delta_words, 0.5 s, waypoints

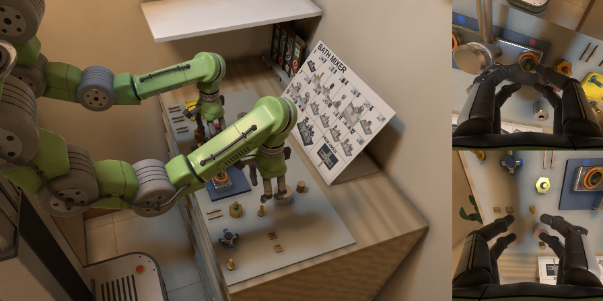R 103 744 577, 0 100 0, -33 0 95, 41, tips 19 -29 147, 18 29 147, -18 29 147, -18 -29 146. L -50 797 843, 0 100 0, -55 0 83, 23, tips 19 19 147, 18 -20 147, -18 -19 147, -18 19 147. Base. Camera 896, 0 72 69, 100 0 0

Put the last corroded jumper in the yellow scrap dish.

R away 1 open 1t500500500i500500500m500501500r500500500 L right 1 down 9 tipaway 0 close 23t500488500i500512500m500510500r500490500 B500501500
